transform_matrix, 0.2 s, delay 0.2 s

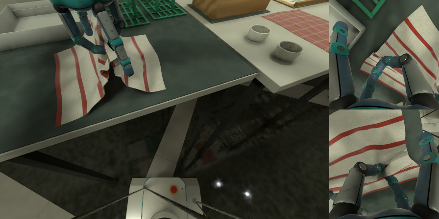R 380 111 88, 6 3 -100, -66 75 -2, 0, tips 0 -8 120, 76 0 122, 0 5 118, -75 0 121. L 565 182 113, 8 2 -100, 34 -94 0, 0, tips 0 3 119, 77 0 121, 0 -2 118, -76 0 122. Base. Head 0 56. Camera 148 0 226, 56 0 -83, 0 -100 0
right matrix: -0.748 -0.661 0.063 0.380 -0.661 0.750 0.030 0.111 -0.067 -0.019 -0.998 0.088; gripper: 0.000; thumb: 0.000 -0.008 0.120; index: 0.076 0.000 0.122; middle: 0.000 0.005 0.118; ring: -0.075 0.000 0.121
left matrix: 0.936 0.344 0.077 0.565 0.343 -0.939 0.025 0.182 0.081 0.003 -0.997 0.113; gripper: 0.000; thumb: 0.000 0.003 0.119; index: 0.077 0.000 0.121; middle: 0.000 -0.002 0.118; ring: -0.076 0.000 0.122
base: 0.000 0.000 0.000
head: 0.001 0.978

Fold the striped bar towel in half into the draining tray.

right matrix: -0.765 -0.640 0.071 0.379 -0.639 0.768 0.038 0.112 -0.079 -0.016 -0.997 0.124; thumb: 0.000 0.013 0.105; middle: 0.000 -0.022 0.095; ring: -0.075 0.000 0.122
left matrix: 0.935 0.344 0.085 0.565 0.343 -0.939 0.033 0.182 0.091 -0.002 -0.996 0.136; thumb: 0.000 -0.014 0.104; index: 0.077 0.000 0.122; middle: 0.000 0.023 0.094; ring: -0.077 0.000 0.121
